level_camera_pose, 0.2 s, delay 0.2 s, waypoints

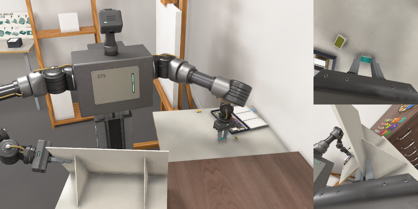R -332 733 826, 96 27 11, -4 50 -86, 3. L 366 980 1282, 0 100 0, -89 0 -46, 29. Base. Camera 1798, 0 51 86, 100 0 0
R417683456596527511496550414003 L592745570500600500411500454029 B500500500

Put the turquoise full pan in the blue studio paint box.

R417683456596525511497550413000 L592740573500600500411500454024
